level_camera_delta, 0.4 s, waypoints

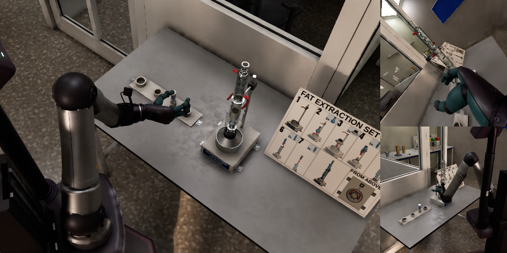R -2 1070 845, 58 18 79, 80 0 -59, 50, tips 15 15 125, 24 80 125, 6 80 125, -10 40 66, -21 39 59. Camera 1313, 3 83 56, 100 -3 0

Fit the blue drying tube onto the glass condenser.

R458599561498498502503t500498500i500499500m499501500r500499500l500500500
